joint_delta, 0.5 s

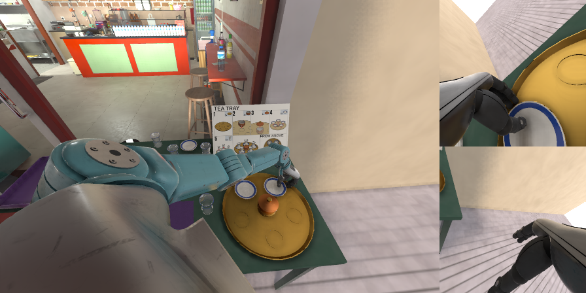R joints 3 31 -3 137 23 -95 24, 382 -277 211, 0 0 -100, 100 0 0, 96, tips 15 -12 123, 21 106 124, 4 106 125. L joints 50 10 -22 31 41 -52 -37, 597 230 28, -11 7 -99, -84 52 14, 29, tips 15 -25 124, 21 -69 125, 4 -68 124. Torso joints 429. Base. Head 52 42. Camera 83 66 673, 46 59 -67, 79 -62 0

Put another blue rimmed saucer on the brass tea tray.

R501500500499500500500500 L481507497537493487519505t500500500i500500500m499491503 B500500500
